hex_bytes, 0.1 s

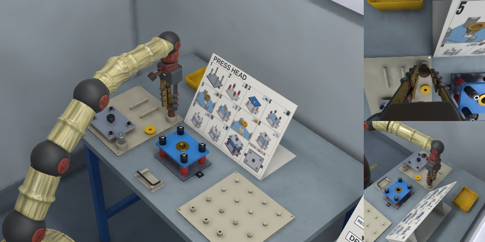R -59 1385 1716, 0 100 -1, 64 -1 -76, 34. Base. Camera 1470, -1 65 76, 100 1 0

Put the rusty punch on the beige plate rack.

7FF7F8820800800800CD0800800800
